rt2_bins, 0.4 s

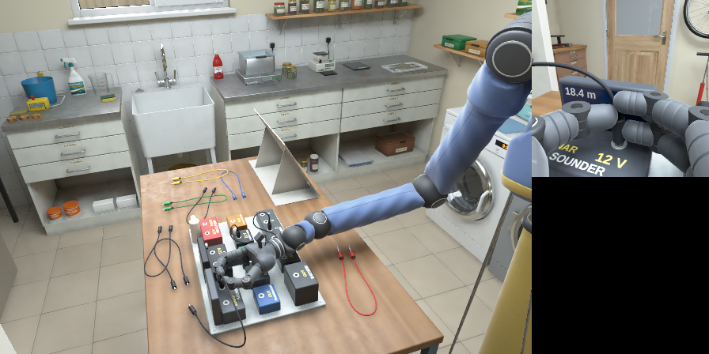R 737 -605 95, 100 -6 -6, -7 -100 -5, 0, tips 0 -14 159, 15 3 161, -15 13 161. Base. Camera 1113 112 871, -53 -69 -50, -78 62 -3

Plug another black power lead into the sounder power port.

0 129 128 124 128 131 128 255 128 133 125 128 124 126 128 124 126 128 128 128
